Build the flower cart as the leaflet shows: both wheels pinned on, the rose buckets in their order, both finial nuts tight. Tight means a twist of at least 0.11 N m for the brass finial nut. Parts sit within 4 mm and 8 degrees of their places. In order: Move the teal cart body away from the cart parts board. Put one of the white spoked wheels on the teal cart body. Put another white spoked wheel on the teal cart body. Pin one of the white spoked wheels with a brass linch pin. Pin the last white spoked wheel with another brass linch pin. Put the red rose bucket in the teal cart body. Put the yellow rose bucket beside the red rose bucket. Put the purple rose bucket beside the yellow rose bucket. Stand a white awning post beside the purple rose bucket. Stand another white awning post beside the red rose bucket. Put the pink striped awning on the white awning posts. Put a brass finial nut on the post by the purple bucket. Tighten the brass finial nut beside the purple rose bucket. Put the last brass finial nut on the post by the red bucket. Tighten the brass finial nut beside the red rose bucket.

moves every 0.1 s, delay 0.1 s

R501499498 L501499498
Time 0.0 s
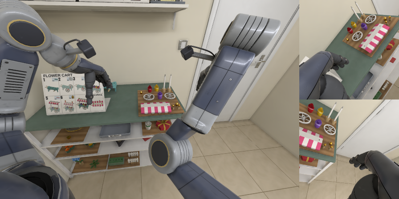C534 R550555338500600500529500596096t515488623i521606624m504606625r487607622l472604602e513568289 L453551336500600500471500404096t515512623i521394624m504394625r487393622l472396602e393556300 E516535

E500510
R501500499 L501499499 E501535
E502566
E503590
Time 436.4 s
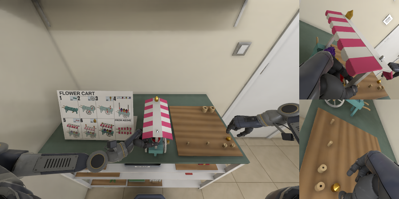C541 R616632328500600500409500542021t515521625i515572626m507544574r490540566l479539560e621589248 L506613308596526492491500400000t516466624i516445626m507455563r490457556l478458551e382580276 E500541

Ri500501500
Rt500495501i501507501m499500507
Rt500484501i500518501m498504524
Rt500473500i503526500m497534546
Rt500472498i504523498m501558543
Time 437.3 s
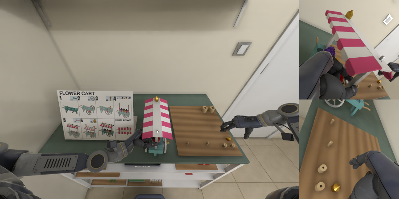C541 R616632328500600500409500542096t515489623i520604625m506602626r490540566l479539560e621589248 L506613308596526492491500400000t516466624i516445626m507455563r490457556l478458551e381580276 E500541

hold
Ri501501500
hold
hold
R499502500500499500500t500505501i500498501m500498500
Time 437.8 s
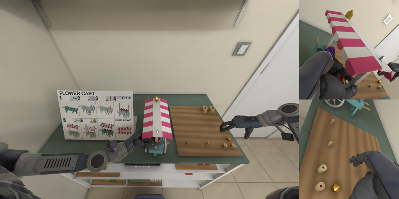C541 R616632328500600500409500542096t515488623i523606624m506606625r490540566l479539560e621589248 L506613308596526492491500400000t516466624i516445626m507455563r490457556l478458551e381580276 E500541

R499506500500497500500t500514501i500490501m500490500
R500509500500496500500t500515501i500489501m500488500
R501511500500496500500t500513500i500488500m500488500
R500512500500496500500t500512500i500489500m500488500
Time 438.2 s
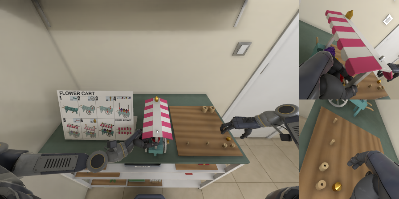C541 R617634329500600500408500538082t515500624i523597626m506598625r490540566l479539560e620590250 L506613308596526492491500400000t516466624i516445626m507455563r490457556l478458551e382580276 E500541

R499511500500497500500t500513500i500488500m500488500
R499511500t500514500i500488500m500488500
R499511500t500510500i500489500m500488500
R499509500t500502500i500490500m500490500e500501501
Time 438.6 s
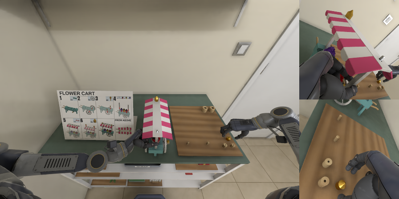C541 R617641329500600500406500534048t515517624i523581625m506581625r490540566l479539560e619592252 L506613308596526492491500400000t516466624i516445626m507455563r490457556l478458551e381580276 E500541

R499508500t500502500i500495500m500495500
R500507499i500499500
R500506499t501514497i500494499m500494498r500500498l500501498
R500504499t500502500i500498500m500498500r499500500l500501500
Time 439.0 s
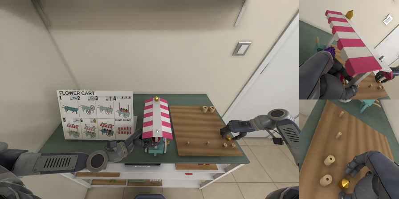C541 R617644329500600500406500534039t515520624i523574626m506574625r490540566l479539560e619592252 L506612308596526492491500400000t516466624i516445626m507455563r490457556l478458551e381579276 E500541

R499502499t501511498i500492499m500493499r500500498l500500499
Rt500494501i500502500m500502501r500500501l500500501
hold
hold
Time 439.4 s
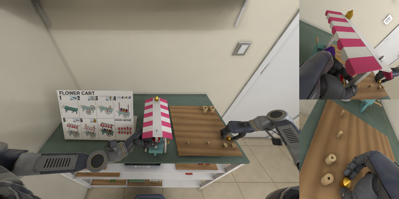C541 R617645329500600500406500534028t515526624i523569625m506570625r490540565l479539559e619593252 L506612308596526492491500400000t516466624i516445626m507455563r490457556l478458551e381579276 E500541

Rt500503500i500496500m500495500
R500500499t500504500i500496500m500495500
Rt500504500i500496500m500495500
Rt500503500i500496500m500495500
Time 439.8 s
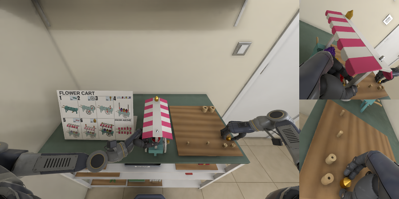C541 R617645329500600500406500534026t515526624i523568625m506567625r490540566l479539559e619593252 L506612308596526492491500400000t516466624i516445626m507455563r490457556l478458551e381579276 E500541

Rt500503500m500495500
Rt500503500i500496500m500495500
Rt499503500i500496500m500495500
Rt499503500i500496500m500495500
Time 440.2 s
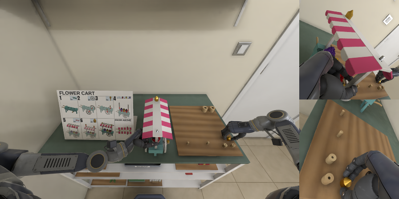C541 R617645329500600500406500534018t516529624i523564625m506561625r490540566l479539559e619593252 L506612308596526492491500400000t516466624i516445626m507455563r490457556l478458551e381579276 E500541

Rt500503500i500496500m500495500
Rt500499500i500496500m500500499
Rt500502500i500499500m500498499
Rt501507498i500499499m500497498r500500499l500500499
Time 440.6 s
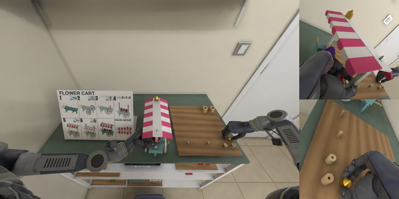C541 R617645329500600500406500534015t515529624i524560626m506559625r490540566l479539559e619593252 L506612308596526492491500400000t516466624i516445626m507455563r490457556l478458551e382579276 E500541

Rt501510498i499499499m500496499r500500497l501500497 Lt498483494i503517493
Ri499498499
Ri499496499m500495499r500500497
Rt500507498r500500497l500500498
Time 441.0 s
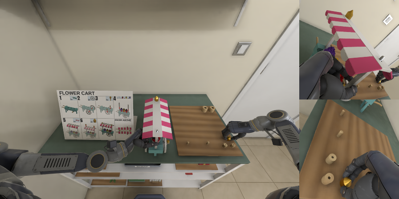C541 R617645329500600500406500534013t515531624i523561625m507558625r490540563l479539557e619593252 L506612308596526492491500400000t515466624i516446626m507455563r490457556l478458551e381579276 E500541

Rl500500498
Rr500500497l500500498
Rt500508498m499496498r500500497l500501498
hold
Rr500501498l500501498
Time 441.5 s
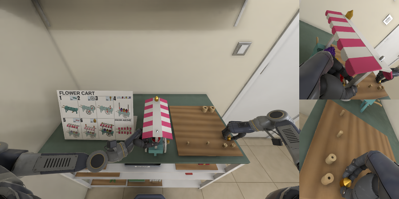C541 R617645329500600500406500534013t515531624i523561625m507558626r490540559l479540554e619593252 L506612308596526492491500400000t515466624i516446626m507455563r490457556l478458551e382579276 E500541

hold
hold
R500495500r499501499l500501499
R500490500
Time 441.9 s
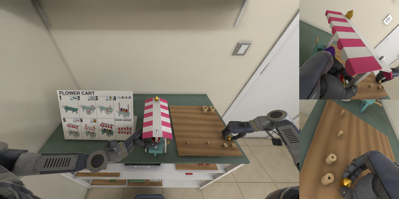C541 R617645329500600500406500534013t515531624i523561625m506558625r490541557l478541552e619593252 L506612308596526492491500400000t515466624i516446626m507455563r490457556l478458551e381579276 E500541

R500485499
R500482499r500502499
R499479499
R498477499e504489500
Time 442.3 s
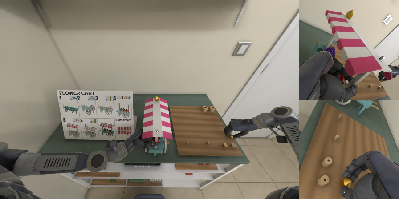C541 R617639329500600500406500534013t515531624i523561625m506558625r490542556l478542551e620591252 L506612308596526492491500400000t515466624i516446626m507455563r490457556l478458551e381579276 E500541

R496475498500499500500
R493473497500498500500
R486472495500496500500
R480471493500495500500e504490497
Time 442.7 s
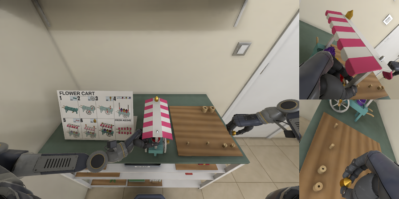C541 R615628329500600500405500532013t515531624i523561625m506558625r490543556l478542551e621587251 L506613308596526492491500400000t515466624i516446626m507455563r490457556l478458551e381580276 E500541

R474470491500493500500
R469469490500492500500
R465470491500491500500
R463471491500490500500t500509497i500496499m500496498e502489506
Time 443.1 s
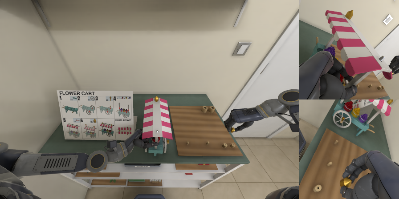C541 R603615325500600501402500522013t515531624i523561625m506558625r490543556l478542551e623584250 L506613308596526492491500400000t515466624i516446626m507455563r490457556l478458551e381580276 E500541

R462471491499489500500t500510497
R462472491499489500500i499495499m500495498
R462474490500488501500t500510497i499495498e502482511
R462476490500488501500e503476510
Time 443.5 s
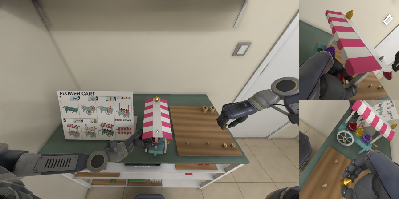C541 R586603321501600500400501505012t515532624i524561625m506558625r490543556l478542551e623579254 L506613308596526492491500400000t515466624i516446626m507455563r490457556l478458551e382580276 E500541

R464479490500489500500
R465482491500488500500e498488517
R464483491500487501500t501508498i499496499
R463483490500485501500t501507498i499497499m500496498
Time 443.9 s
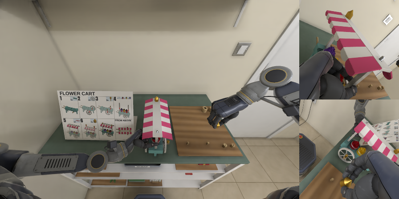C541 R573595318501600500401501488012t514532624i524560625m506558626r490543556l478542551e624571259 L506613308596526492491500400000t515466624i516446626m507455563r490457556l478458551e382580276 E500541

R461483490499484500500e492489528
R459483490499483500500
R459485489500482501500e486488533
R459487489500482501500
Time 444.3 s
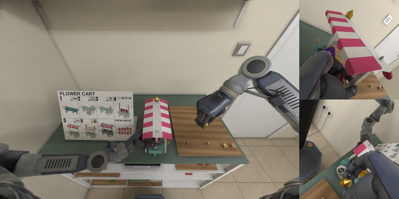C541 R553587313501600500408501461012t515531624i524561625m506558625r490543556l478542551e620567272 L506613308596526492491500400000t515466624i516446626m507455563r490457556l478458551e382580275 E500541

R461488490500483500500
R463489491500484500500e478488532
R465491492500486500500t501508498i499496499
R468493493500487501500t501509498i499495499m500495498
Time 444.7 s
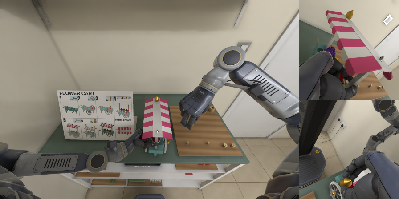C541 R536581309501600500421501439012t515531624i524561625m506558625r490543556l478542551e612561286 L506613308596526492491500400000t515466624i516446626m507455563r490457556l478458551e382580276 E500541

R472496495500489501500t501510498
R476499497500491500500e480495519
R479500498500492500500
R479500498500493501500
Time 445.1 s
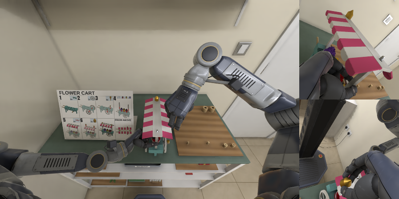C541 R524579308501600500432501427012t515532624i523560625m506558625r490543556l478542551e602557297 L506612308596526492491500400000t515466624i516446626m507455563r490457556l478458551e382579276 E500541

R479500498500493501500e480496515 Lt500483494
R480501498500493500500
R482501498500494500500
R483502498500494500500
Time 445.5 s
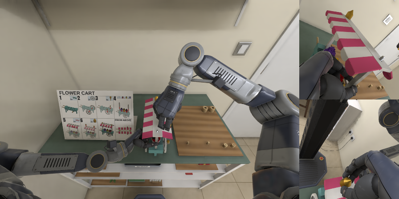C541 R515580308501600500440500420012t515532624i523561625m506558625r490543556l478542551e594556303 L506612308596526492491500400000t515466624i516446626m507455563r490457556l478458551e382579276 E500541

R485503499500495501500
R487504499501496501500
R489505498501496500500e489499506
R492505498500497500500
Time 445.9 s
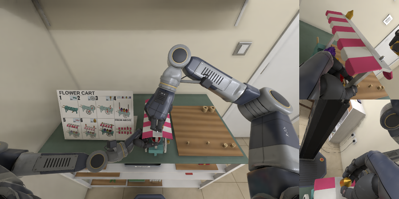C541 R509582307500600500446500416012t515532624i523561625m506558625r490543556l478542551e587557308 L506612308596526492491500400000t515466624i516446626m507455563r490457556l478458551e382579276 E500541

R495504499
R497503500
hold
hold
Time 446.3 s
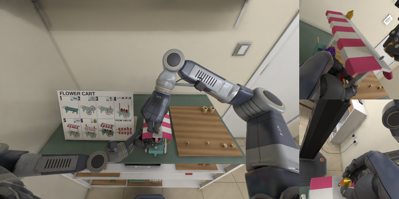C541 R506585307500600500448500415012t515532624i523561625m506558625r490543556l478542551e584558309 L506613308596526492491500400000t515466624i516446626m507455563r490457556l478458551e382580275 E500541

hold
hold
R501500498500499500500
hold
R501500498
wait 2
R501501500
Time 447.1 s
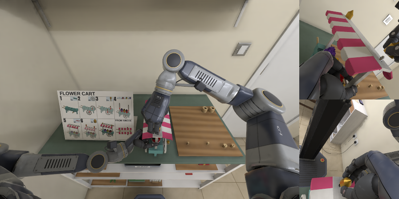C541 R507585307500600500449500414012t515532624i523561625m506558625r490543556l478542551e584559309 L506613308596526492491500400000t515466624i516446626m507455563r490457556l478458551e382580275 E500541

R501502500
R501502500
R501502500
R500501500
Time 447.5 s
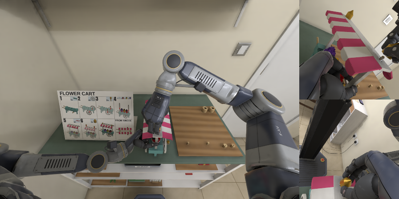C541 R507586308500600500449500414012t515532624i523561625m506558625r490543556l478542551e585559309 L506613308596526492491500400000t515466624i516446626m507455563r490457556l478458551e382580275 E500541

R500500500
hold
hold
R500500498
R500500497
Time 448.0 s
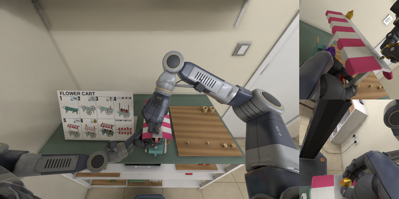C541 R507586308500600500449500414012t515532624i523561625m506558625r490543556l478542551e585560309 L506613308596526492491500400000t515466624i516446626m507455563r490457556l478458551e382580275 E500541

R500501497
R501502498
R501503499
R500503500
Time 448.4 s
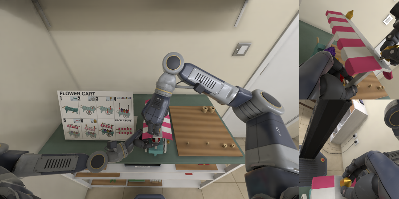C541 R507587307500600500449500414012t515532624i523561625m506558625r490543556l478542551e585560309 L506613308596526492491500400000t515466624i516446626m507455563r490457556l478458551e382580275 E500541

R500503499
R501503499t501510497i499494498
hold
hold
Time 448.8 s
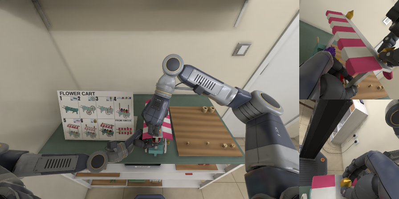C541 R507588307500600500449500414012t515532624i523560625m506558626r490543556l478542551e585561309 L506613308596526492491500400000t515466624i516446626m507455563r490457556l478458551e382580275 E500541

R501500499500504500500i499495498
R501500499500509500500e507497496
R501500499501514500500
R500500499501517500500
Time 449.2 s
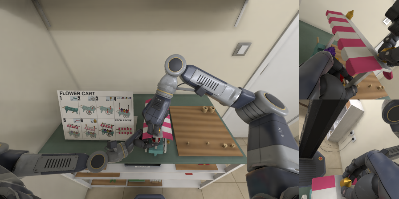C541 R507588307500600500441500419012t514532624i523560625m506558625r490543556l478542551e587560308 L506613308596526492491500400000t515466624i516446626m507455563r490457556l478458551e382580276 E500541

R501500499500518500500
R501500499500519500500e515496490
R501500499500519500500
R501500499500519500500
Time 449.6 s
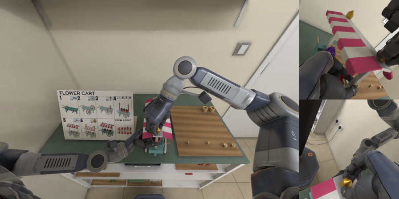C541 R507588308500600500421500439012t514532624i523560625m506558625r490543556l478542551e593559304 L506612308596526492491500400000t515466624i516446626m507455563r490457556l478458551e382579276 E500541

R501500499500519500500
R501500499500518500500e515493488
R500500499500518500500
R500500499501519500500
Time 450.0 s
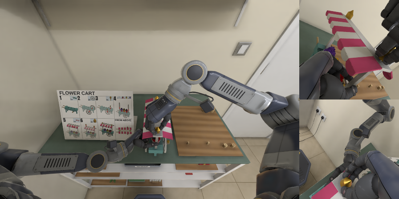C541 R507588308500600500407500464012t514532624i523560625m506558626r490543556l478542551e600557299 L506612308596526492491500400000t515466624i516446626m507455563r490457556l478458551e382579276 E500541

R500500499501519500500
R500500499500519500500e511489488
R500500499500518500500
R501500498500518500500
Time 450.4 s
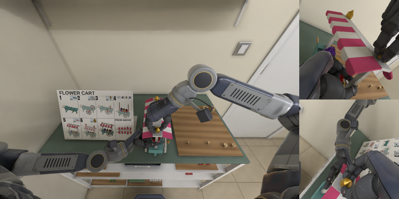C541 R507587308501600500400501492012t514532624i523560625m506558625r490543556l478542551e605552294 L506612308596526492491500400000t515466624i516446626m507455563r490457556l478458551e382579276 E500541

R501501499500519500500
R500501499500519500500e505495494
R500500499500518500500e503501498
R500500499500518500500e501503500
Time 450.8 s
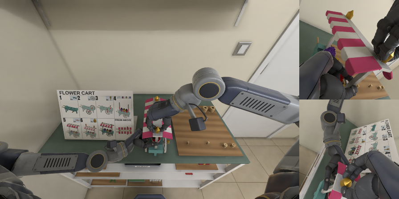C541 R507588308500600500402500521012t514532624i523560625m506558625r490543556l478542551e608548290 L506612308596526492491500400000t515466624i516446626m507455563r490457556l478458551e382579276 E500541

R500500498500519500500e500500501
R500500498500519500500t503511497e498500503
R500500499501518500500e496500504
R500500498500518500500e494501506
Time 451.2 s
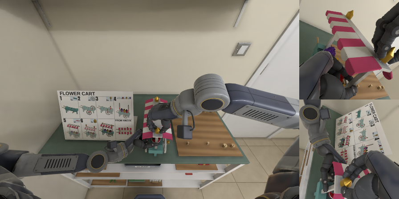C541 R507588308500600500412500547012t515532624i523560625m506558625r490543556l478542551e607549290 L506613308596526492491500400000t515466624i516446626m507455563r490457556l478458551e382580275 E500541

R500501498500519500500e492499508
R500501499500519500500e489500511
R500501499500519500500
R500501499500519500500e486495512
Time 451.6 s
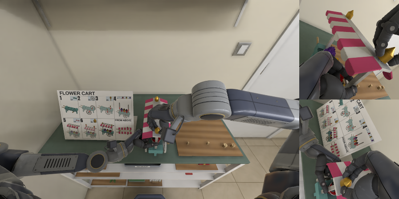C541 R507588308500600500429500570012t515532624i523560625m506558625r490543556l478542551e604549294 L506613308596526492491500400000t515466624i516446626m507455563r490457556l478458551e382580276 E500541

R500501498500518499500e483498515
R500501499500518499500
R500500499500519500500
R500500498500519500500e480491512
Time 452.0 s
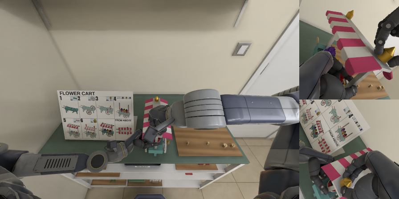C541 R507588308500600501452500588012t515532624i523560625m506558625r490543556l478542551e598546299 L506613308596526492491500400000t515466624i516446626m507455563r490457556l478458551e382580275 E500541

R500500499500518500500e477498515
R500500500500518500500
R500501499500515500500
R500500498500511499500
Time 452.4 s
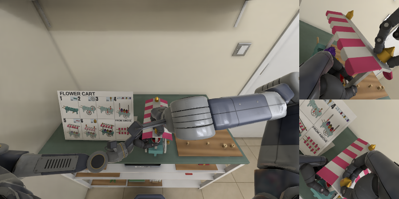C541 R507589308500600501477499597012t515532624i523560625m506558625r490543556l478542551e589543304 L506613308596526492491500400000t515466624i516446626m507455563r490457556l478458551e382580275 E500541

hold
hold
Rt501508498i499497499m500497499
hold
hold
